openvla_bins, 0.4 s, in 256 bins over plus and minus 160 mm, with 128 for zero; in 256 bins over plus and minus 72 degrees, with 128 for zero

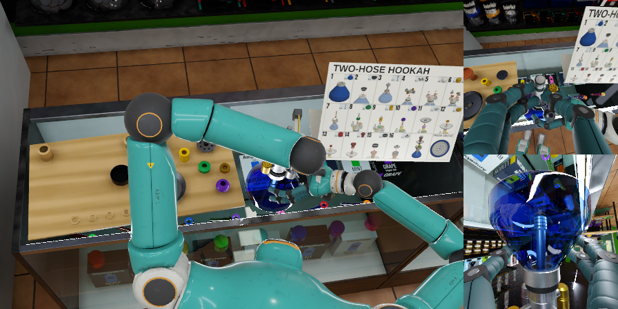R 131 61 1281, -89 -5 45, -31 80 -51, 90, tips 0 -52 147, 12 61 148, -12 48 147. L 134 -31 1124, -4 -14 99, 100 6 4, 2, tips 0 8 144, 12 -14 147, -12 -8 145. Base. Camera 1190, 7 -53 -84

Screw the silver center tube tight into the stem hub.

128 128 128 128 128 128 151 128 128 128 128 128 128 128 128 128 125 128 128 124 158 177 0 128 128 128 128 131 127 128 128 128 128 128 128
